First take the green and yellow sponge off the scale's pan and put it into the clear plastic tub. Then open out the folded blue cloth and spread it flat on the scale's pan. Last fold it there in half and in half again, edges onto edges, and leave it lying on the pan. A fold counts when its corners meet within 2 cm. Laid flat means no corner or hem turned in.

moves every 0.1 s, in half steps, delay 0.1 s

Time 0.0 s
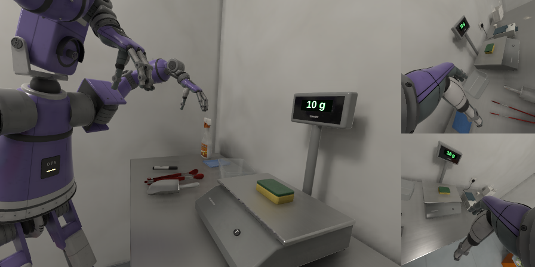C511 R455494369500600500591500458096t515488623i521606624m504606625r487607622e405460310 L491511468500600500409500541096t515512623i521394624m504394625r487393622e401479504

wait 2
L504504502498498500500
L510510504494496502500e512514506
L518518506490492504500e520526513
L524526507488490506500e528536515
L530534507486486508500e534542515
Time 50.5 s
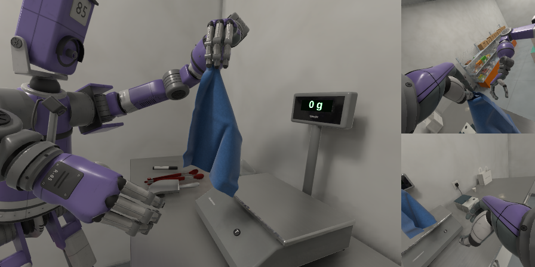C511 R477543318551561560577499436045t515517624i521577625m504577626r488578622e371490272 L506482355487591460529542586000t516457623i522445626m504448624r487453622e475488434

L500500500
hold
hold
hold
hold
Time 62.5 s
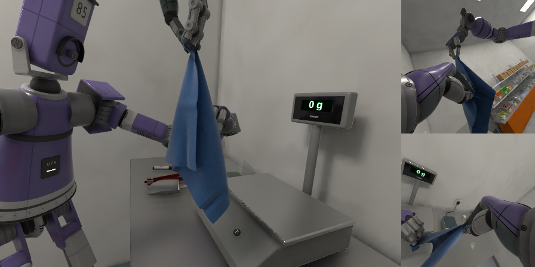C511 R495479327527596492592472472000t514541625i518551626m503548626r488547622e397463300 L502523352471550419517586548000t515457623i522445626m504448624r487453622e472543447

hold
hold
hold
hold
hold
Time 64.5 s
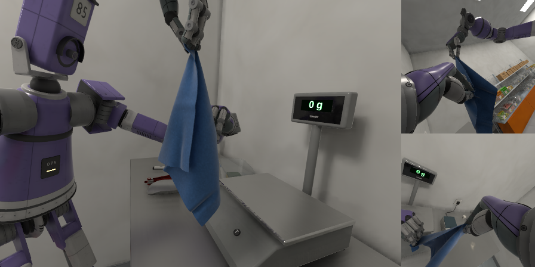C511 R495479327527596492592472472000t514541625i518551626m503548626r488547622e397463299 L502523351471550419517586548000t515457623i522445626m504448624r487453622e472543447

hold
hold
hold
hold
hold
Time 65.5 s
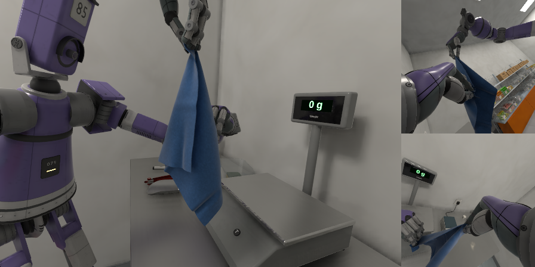C511 R495479327527596492592472472000t514541625i518551626m503548626r488547622e397463299 L502523351471550419517586548000t515457623i522445626m504448624r487453622e472543447

hold
hold
hold
hold
hold
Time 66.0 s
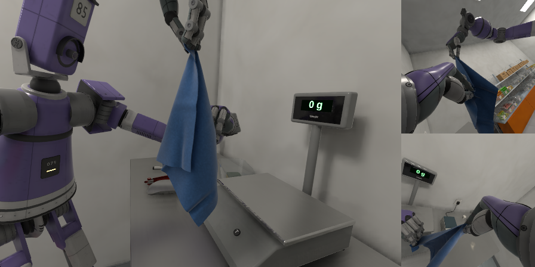C511 R495479327527596492592472472000t514541625i518551626m503548626r488547622e397463299 L502523351471550419517586548000t515457623i522445626m504448624r487453622e472543447

hold
L500506496
L498512492t501488495i499509496m500501499r500496500
L496512492t500505500i499496499m500490501r499485501
L498510498t500520501i499483500m500484500r499476501
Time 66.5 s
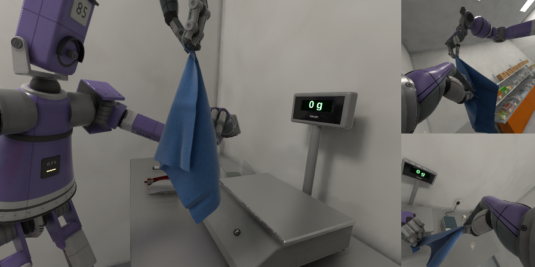C511 R495479327527596492592472472000t514541625i518551626m503548626r488547622e397463299 L502525350471550419517586548000t515457623i522445626m504448624r487451622e472544447

L506506514504496506500t500525502i499482500m500480501r500478500
L515502532508492512500t500520501i500484500m500485500
L519504547512486518500i500494499r501494499
L519510550513484524500t500503500i500498500
L511510538511482528500
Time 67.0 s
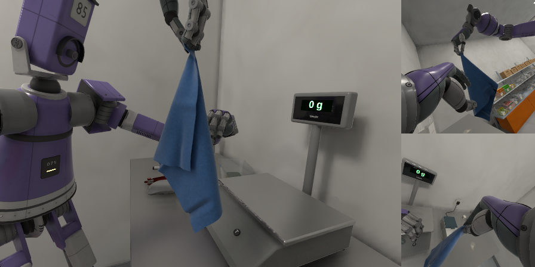C511 R495479327527596492592472472000t514541625i518551626m503548626r488547622e397463299 L505526357472553420504584554040t515481624i521426625m504426625r487426622e471544453

L505508520507482532500e481512540
L502508510505482532500
L502510510505482532500
L500510510505482530500
L498512510507482530500
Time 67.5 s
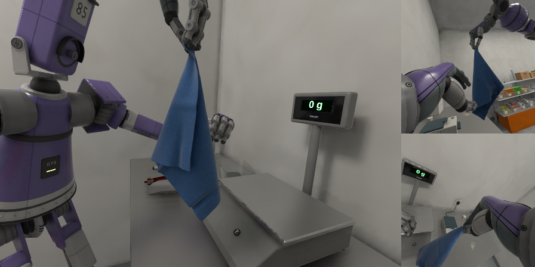C511 R495479327527596492592472472000t514541625i518551626m503548626r488547622e397463299 L506529362470549418471577557041t515481625i521425626m504425625r487425622e466545464

L498512510507482532500
L498512510505482532500
L498514508505482530500
L498514508505482530500
L498512510507482532500
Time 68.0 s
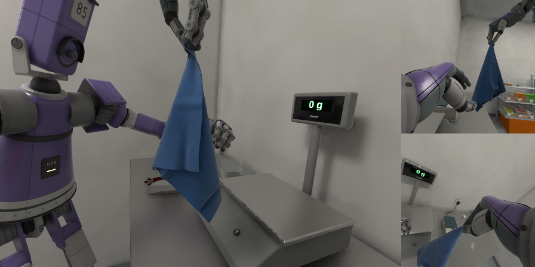C511 R495479327527596492592472472000t514541625i518551626m503548626r488547622e397463299 L505532365470545416442561553041t515481625i521425626m504425625r487425622e462542474

L498512510507482530500
L498512508507482530500
L496512508507482532500
L496512508507482532500e497436526
L498512508505482530500e499428520
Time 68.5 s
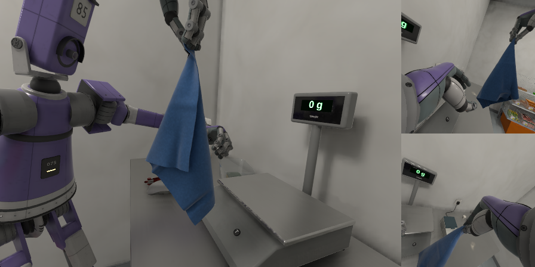C511 R495479327527596492592472472000t514541625i518551626m503548626r488547622e397463299 L505535367472542414419538545041t515481625i521425626m504425625r487425622e460532482

L500510508505484526500e502430512
L498512506505486524500
L498512506505488522500
L496508506505490522500
L498510506505488520500
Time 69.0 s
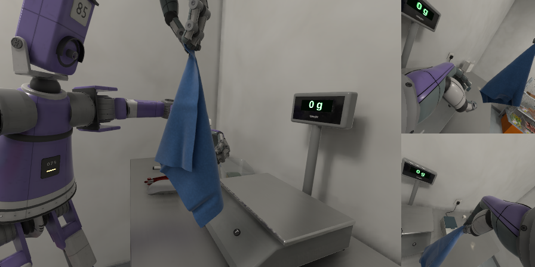C511 R495479327527596492592472472000t514541625i518551626m503548626r488547622e397463299 L504538368474539411407516534041t515481625i521425626m504425625r487425622e461514485

L500508508505488520500
L502508508506490518500
L500508506504492514500
L502504504
L500502502502498502500
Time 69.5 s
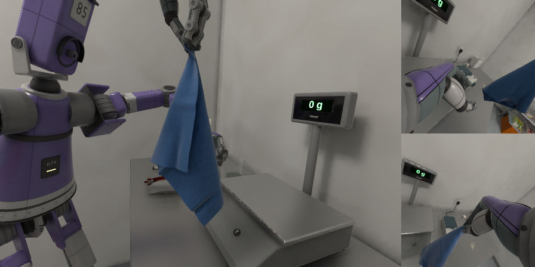C511 R495479327527596492592472472000t514541625i518551626m503548626r488547622e397463299 L504539370476537410403500525041t515481625i521425626m504425625r487425622e461498482

L500502500
hold
hold
hold
hold
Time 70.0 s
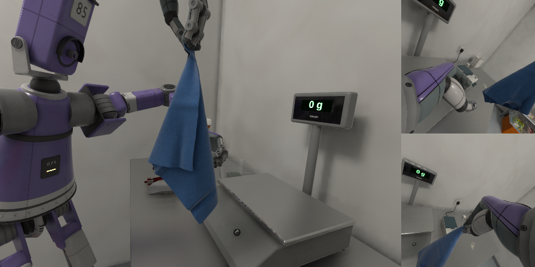C511 R495479327527596492592472472000t514541625i518551626m503548626r488547622e397463299 L504540370477538410403500525041t515481625i521425626m504425625r487425622e461497481

hold
hold
hold
hold
hold
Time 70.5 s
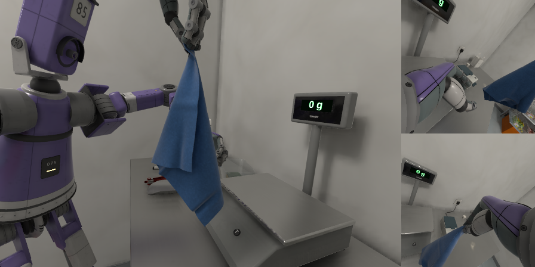C511 R495479327527596492592472472000t514541625i518551626m503548626r488547622e397463299 L504539370477538410403500525041t515481625i521425626m504425625r487425622e461497481

hold
hold
hold
hold
hold
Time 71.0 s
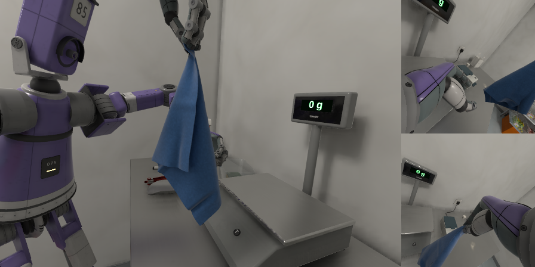C511 R495479327527596492592472472000t514541625i518551626m503548626r488547622e397463299 L504539370477538410403500525041t515481625i521425626m504425625r487425622e461497481

hold
hold
hold
hold
hold
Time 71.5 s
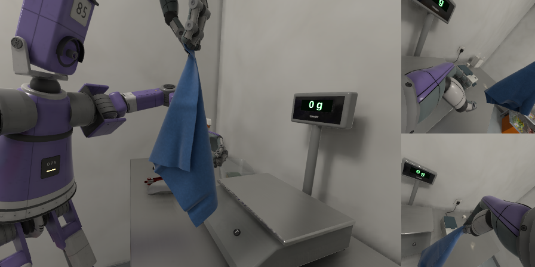C511 R495479327527596492592472472000t514541625i518551626m503548626r488547622e397463299 L504539370477538410403500525041t515481625i521425626m504425625r487425622e461497481

hold
hold
hold
hold
hold
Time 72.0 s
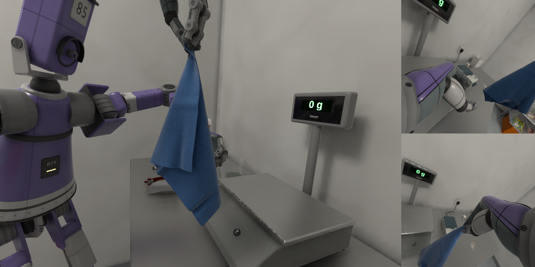C511 R495479327527596492592472472000t514541625i518551626m503548626r488547622e397463299 L504539370477538410403500525041t515481625i521425626m504425625r487425622e461497481

hold
hold
hold
hold
hold
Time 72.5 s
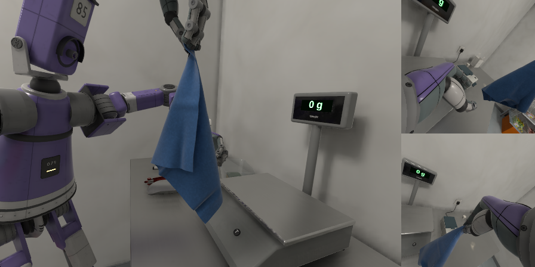C511 R495479327527596492592472472000t514541625i518551626m503548626r488547622e397463299 L504539370477538410403500525041t515481625i521425626m504425625r487425622e461497481

hold
hold
hold
hold
hold
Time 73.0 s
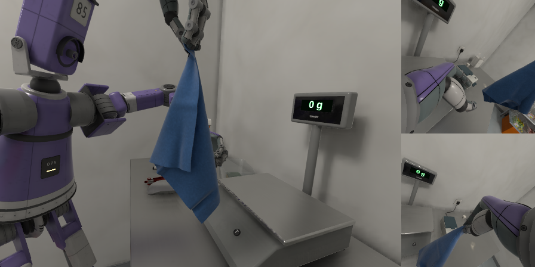C511 R495479327527596492592472472000t514541625i518551626m503548626r488547622e397463299 L504539370477538410403500525041t515481625i521425626m504425625r487425622e461497481

hold
hold
hold
hold
hold
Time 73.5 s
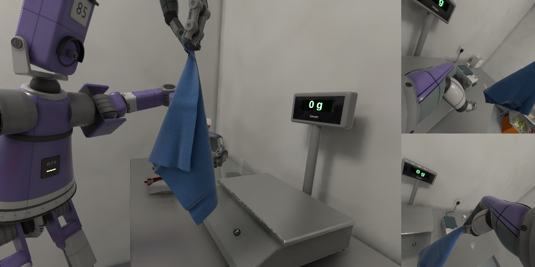C511 R495479327527596492592472472000t514541625i518551626m503548626r488547622e397463299 L504539370477538410403500525041t515481625i521425626m504425625r487425622e461497481

hold
hold
hold
hold
hold
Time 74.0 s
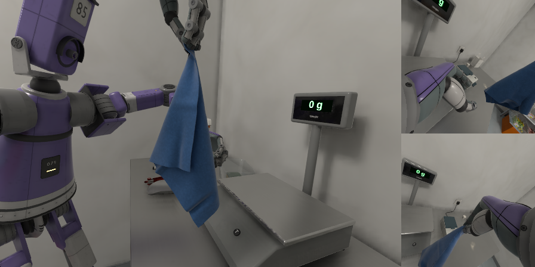C511 R495479327527596492592472472000t514541625i518551626m503548626r488547622e397463299 L504539370477538410403500525041t515481625i521425626m504425625r487425622e461497481

hold
hold
hold
hold
hold
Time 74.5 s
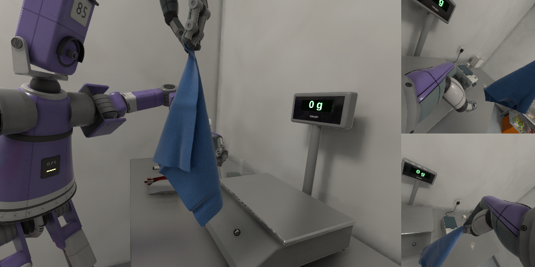C511 R495479327527596492592472472000t514541625i518551626m503548626r488547622e397463299 L504539370477538410403500525041t515481625i521425626m504425625r487425622e461497481

hold
R506498500500510500500e514502508 L498500494492494500500t500501500i500498500m500498501r500498500
R510496500500520500500e526504517 L496502488484486500500t500507500i500493500m500493501r500492500e508502490
R514496500498526500500 L494506484478480499500m500493500e514514486
R516496498498530500500 L494506484474476499500e518524484
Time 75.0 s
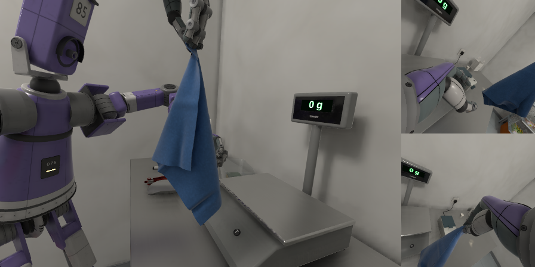C511 R496479327526596490589472464000t514541625i518551626m503548626r488547622e400463301 L504539368483531406402502519049t515485625i521421626m504421626r487421622e461497480

R516494500500530500500 L492504484474476499500e518532482
R516494500500530500500 L492504482474476499500e523542477
R516492500500532500500 L493504480472476499500e525546473
R518494500500532500500e535498547 L493506480472476499500e527550467
R520498501500532500500e543512547 L495506480474476499500e527554461
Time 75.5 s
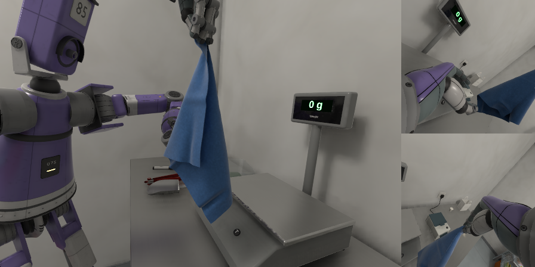C511 R500477326522596483575472440000t514541625i518551626m503548625r488547622e406460312 L503540363504507400400505496055t515488625i521418626m504418625r487418622e467505475

R518496498498532500500e541512551 L495504478474476499500e525554455
R516494500498532500500 L493504478472476499500e525550447
R516494500500530500500 L493504480472478499500
R514496500500526500500 L494504482476480501500
R510496500498520500500e529520543 L496502484482484500500
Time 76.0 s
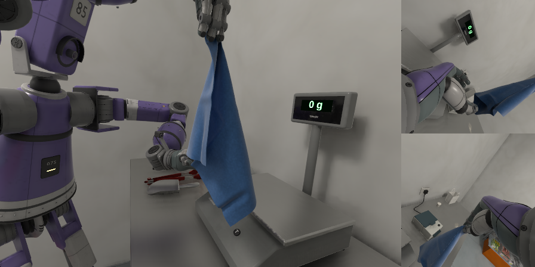C511 R504476326516596478556473422000t514541625i518551626m503548625r488547622e417462327 L502540358525484405403502474055t515488625i521418626m504418625r487418622e474518463

R506498500498512500500 L496500492490490500500
L498502498496496500500
hold
hold
hold
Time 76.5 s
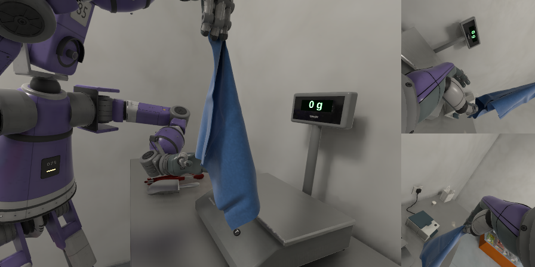C511 R505475326514596476550472418000t514541625i518551626m503548625r488547622e421465333 L502540357531478408405500468055t515488625i521418626m504418625r487418622e475523456

hold
hold
hold
hold
hold
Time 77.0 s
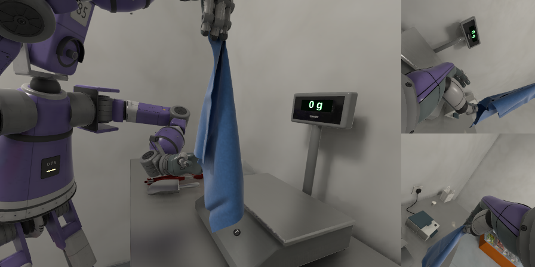C511 R505475326514596476550472418000t514541625i518552626m503548625r488547622e421465333 L502540357531478407405500468055t515488625i521418626m504418625r487418622e475523456

hold
hold
hold
hold
hold
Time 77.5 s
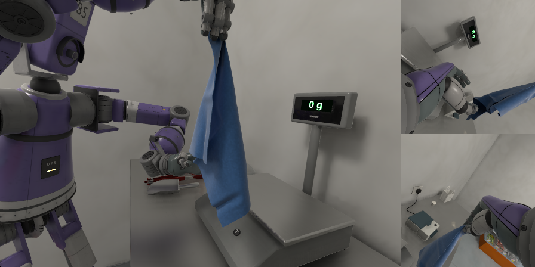C511 R505475326514596476550472418000t514541625i518552626m503548625r488547622e421465333 L502540357531478407405500468055t515488625i521418626m504418625r487418622e475523456

hold
hold
hold
hold
hold
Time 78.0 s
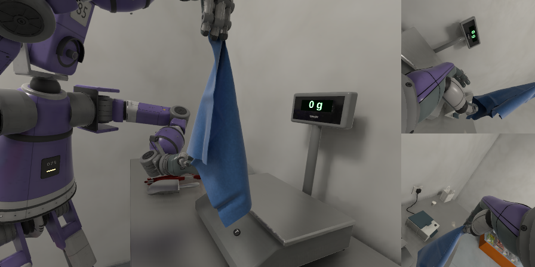C511 R505475326514596476550472418000t514541625i518552626m503548625r488547622e421465333 L502540357531478407405500468055t515488625i521418626m504418625r487418622e475523456

hold
hold
hold
hold
hold
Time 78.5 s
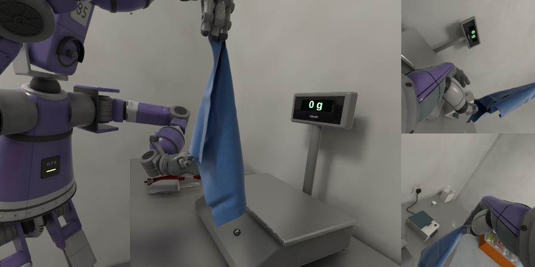C511 R505475326514596476550472418000t514541625i518552626m503548625r488547622e421465333 L502540357531478407405500468055t515488625i521418626m504418625r487418622e475523456

hold
hold
hold
hold
hold
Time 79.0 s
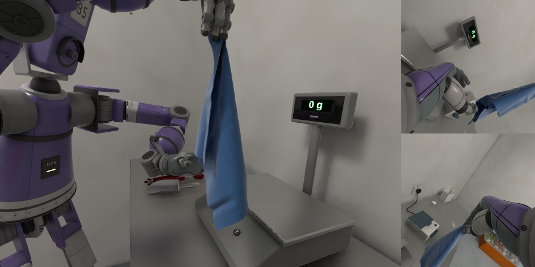C511 R505475326514596476550472418000t514541625i518552626m503548625r488547622e421465333 L502540357531478407405500468055t515488625i521418626m504418625r487418622e475523456

hold
hold
hold
hold
hold
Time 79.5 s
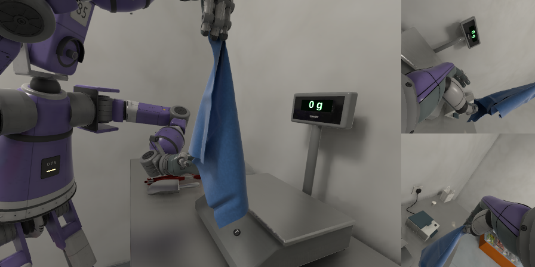C511 R505475326514596476550472418000t514541625i518552626m503548625r488547622e421465333 L502540357531478407405500468055t515488625i521418626m504418625r487418622e475523456

hold
hold
hold
hold
hold
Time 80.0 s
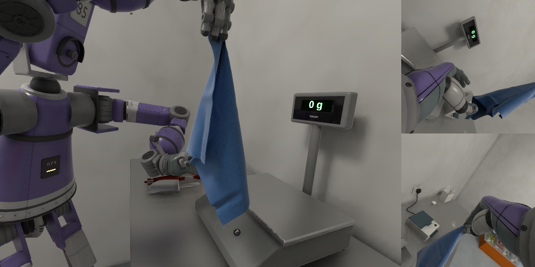C511 R505475326514596476550472418000t514541625i518552626m503548625r488547622e421465333 L502540357531478407405500468055t515488625i521418626m504418625r487418622e475523456

hold
hold
hold
hold
hold
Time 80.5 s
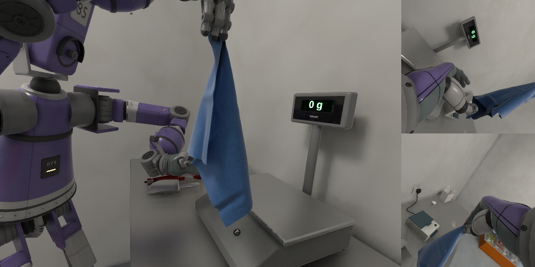C511 R505475326514596476550472418000t514541625i518552626m503548625r488547622e421465333 L502540357531478407405500468055t515488625i521418626m504418625r487418622e475523456

hold
hold
hold
hold
hold
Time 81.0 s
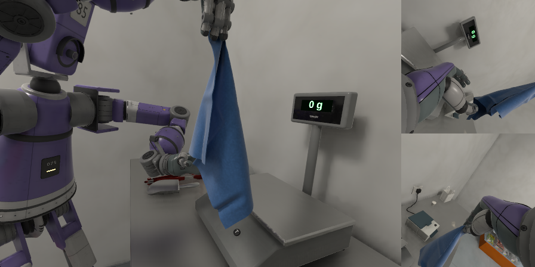C511 R505475326514596476550472418000t514541625i518552626m503548625r488547622e421465333 L502540357531478407405500468055t515488625i521418626m504418625r487418622e475523456

hold
hold
hold
hold
hold
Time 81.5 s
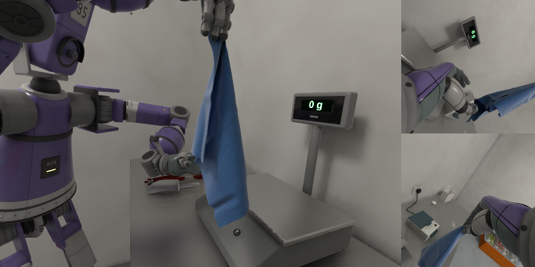C511 R505475326514596476550472418000t514541625i518552626m503548625r488547622e421465333 L502540357531478407405500468055t515488625i521418626m504418625r487418622e475523456

hold
hold
hold
hold
hold
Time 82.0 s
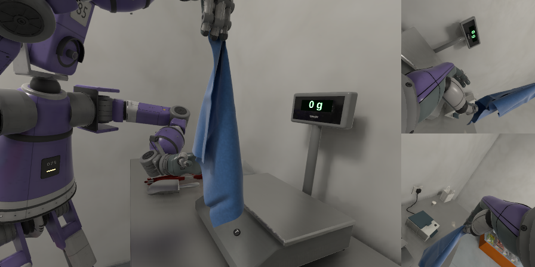C511 R505475326514596476550472418000t514541625i518552626m503548625r488547622e421465333 L502540357531478407405500468055t515488625i521418626m504418625r487418622e475523456

hold
hold
hold
hold
hold
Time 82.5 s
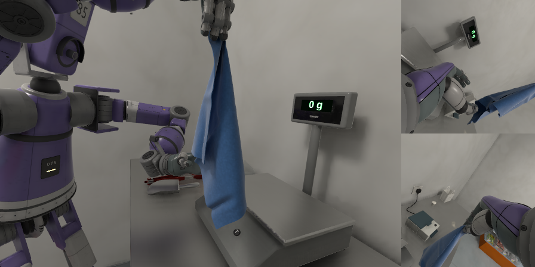C511 R505475326514596476550472418000t514541625i518552626m503548625r488547622e421465333 L502540357531478407405500468055t515488625i521418626m504418625r487418622e475523456

hold
hold
hold
hold
hold
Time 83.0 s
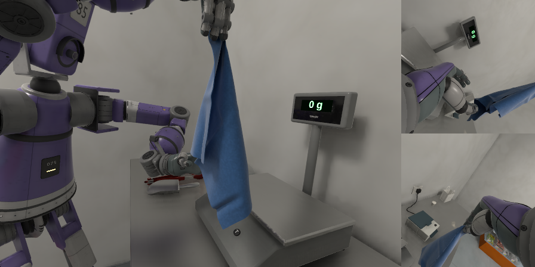C511 R505475326514596476550472418000t514541625i518552626m503548625r488547622e421465333 L502540357531478407405500468055t515488625i521418626m504418625r487418622e475523456

hold
hold
hold
hold
hold
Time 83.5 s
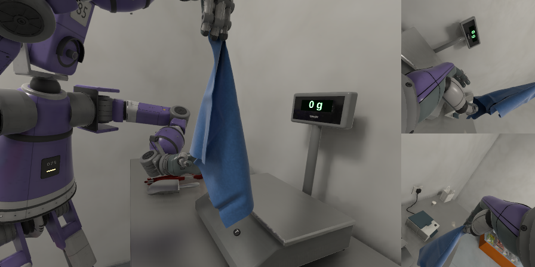C511 R505475326514596476550472418000t514541625i518552626m503548625r488547622e421465333 L502540357531478407405500468055t515488625i521418626m504418625r487418622e475523456

hold
hold
hold
hold
hold
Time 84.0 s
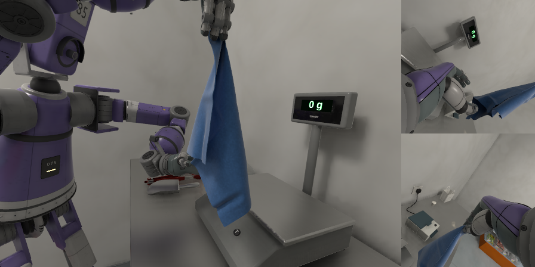C511 R505475326514596476550472418000t514541625i518552626m503548625r488547622e421465333 L502540357531478407405500468055t515488625i521418626m504418625r487418622e475523456

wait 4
L502502492494494498500t500496500i500502500m500501500r500502500
L504506484488486494500t500495500i500505500m500505500r500505500
L507510476484480492500
L509510470480474489500t500497500i500501500m500501500
L509510468476472489500t500490499i500504500m500501500e494562418
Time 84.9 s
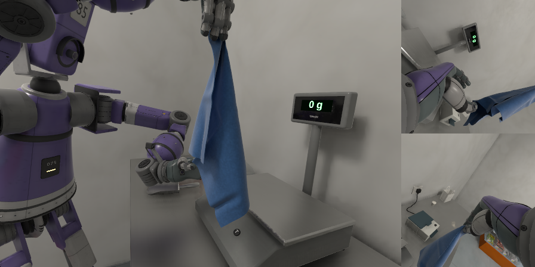C511 R505475326514596476550472418000t514541625i518552626m503548625r488547622e421465333 L503541353539468414409501458046t515484625i521423626m504422625r487422622e477528449

L509510466476472489500t499500500i500501500m500501500e484574424
L511510464480474489500t500502500e478574431
L513508462482478490500e474564433
L513504458484480490500i500499500e472552431
L513500458486482490500e470544429
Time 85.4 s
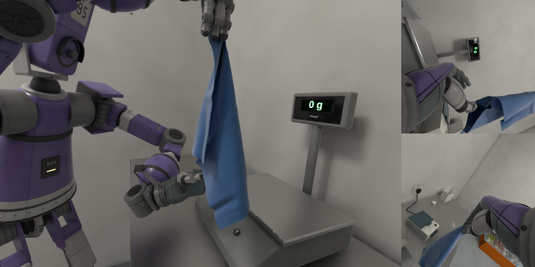C511 R505475326514596476550472418000t514541625i518552626m503548625r488547622e421465333 L507542345553449432421501438044t515483624i521424626m504423625r487422622e473545429

L513494460484484488500e468538431
L511482466482484486500e468528437
L505474478484488486500e473520451
L500470490486492486500
L500468498486494488500
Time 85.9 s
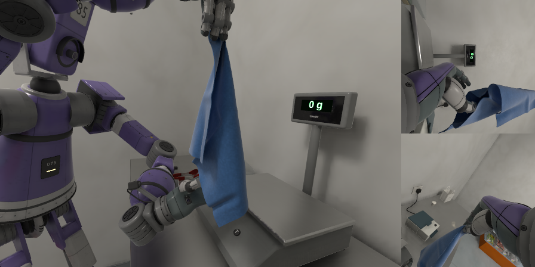C511 R505475326514596476550472418000t514541625i518552626m503548625r488547622e421465333 L510538337554434448430500428045t515483624i521423626m504423625r487422622e465554413

L500474498488496490500
L500484498494498494500
hold
hold
hold
